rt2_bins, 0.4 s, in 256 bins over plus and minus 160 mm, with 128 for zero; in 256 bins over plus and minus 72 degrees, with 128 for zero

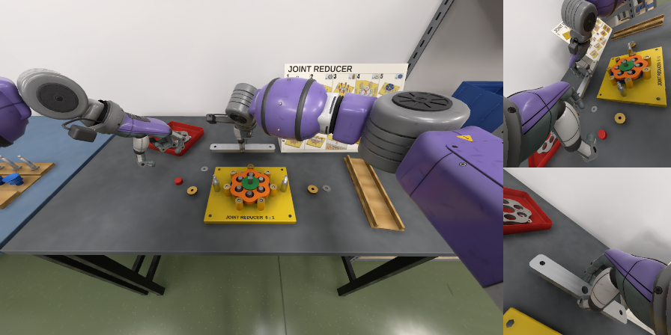R 658 31 53, 0 -1 -100, 100 0 0, 28, tips 15 24 124, 24 67 126, 6 67 125, -10 42 56. L 514 227 117, 0 1 -100, -70 71 0, 35, tips 15 -13 111, 15 -81 112, 6 -43 74, -10 -40 66. Base. Head 0 45. Camera 182 0 417, 71 0 -71, 0 -100 0

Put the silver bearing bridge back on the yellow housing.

0 112 125 155 128 128 128 219 128 128 128 128 128 128 128 128 128 128 128 128 128 128 128 128 128 128 163 128 128 128 128 128 128 128 128 128 128 128 128 128 128 128 128 128
